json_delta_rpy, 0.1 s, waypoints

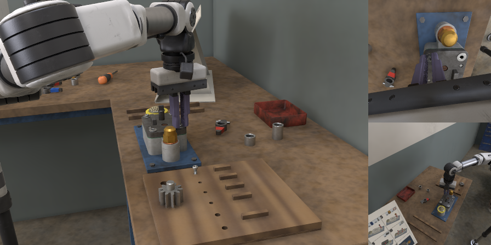R 572 -42 78, 0 0 -100, -98 -20 0, 10. Base. Camera 400 -822 383, 21 91 -36, 97 -24 -3

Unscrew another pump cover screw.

{"arm": {"position": {"x": 0.0, "y": 0.0, "z": 1.0}, "rotation": {"roll": 0.0, "pitch": 0.0, "yaw": 22.0}, "grip": 0.00}}
